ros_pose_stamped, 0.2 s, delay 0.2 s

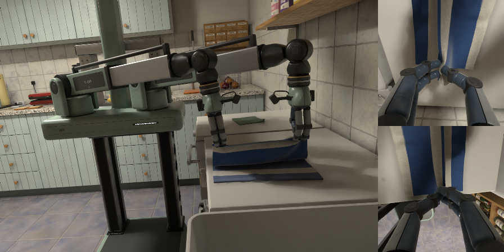R 416 434 952, 5 12 -99, 100 -6 5, 0, tips 0 -3 146, 12 1 146, -12 6 149. L 425 665 952, 2 0 -100, -100 2 -2, 0, tips 0 8 144, 12 -8 145, -12 -9 146. Camera 1172 389 1194, -97 -6 -24, -4 100 -9
right_pose: {position: {x: 0.4157, y: 0.4340, z: 0.9523}, orientation: {x: -0.724, y: -0.686, z: -0.062, w: 0.026}}
right_gripper: {position: 0.0000}
right_thumb: {thumb_x: 0.0000, thumb_y: -0.0035, thumb_z: 0.1456}
right_index: {index_x: 0.0115, index_y: 0.0009, index_z: 0.1463}
right_middle: {middle_x: -0.0115, middle_y: 0.0061, middle_z: 0.1485}
left_pose: {position: {x: 0.4252, y: 0.6653, z: 0.9519}, orientation: {x: -0.699, y: 0.715, z: -0.006, w: 0.007}}
left_gripper: {position: 0.0000}
left_thumb: {thumb_x: 0.0000, thumb_y: 0.0079, thumb_z: 0.1436}
left_index: {index_x: 0.0115, index_y: -0.0082, index_z: 0.1455}
left_middle: {middle_x: -0.0115, middle_y: -0.0089, middle_z: 0.1457}

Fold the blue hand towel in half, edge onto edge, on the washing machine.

right_pose: {position: {x: 0.3039, y: 0.4371, z: 0.9898}, orientation: {x: -0.723, y: -0.685, z: 0.032, w: 0.077}}
right_gripper: {position: 0.0002}
right_thumb: {thumb_x: 0.0000, thumb_y: 0.0107, thumb_z: 0.1381}
right_index: {index_x: 0.0115, index_y: -0.0085, index_z: 0.1415}
right_middle: {middle_x: -0.0115, middle_y: -0.0095, middle_z: 0.1410}
left_pose: {position: {x: 0.3120, y: 0.6690, z: 0.9895}, orientation: {x: -0.699, y: 0.715, z: -0.001, w: -0.002}}
left_thumb: {thumb_x: 0.0000, thumb_y: -0.0011, thumb_z: 0.1395}
left_index: {index_x: 0.0115, index_y: -0.0013, index_z: 0.1427}
left_middle: {middle_x: -0.0115, middle_y: -0.0009, middle_z: 0.1427}
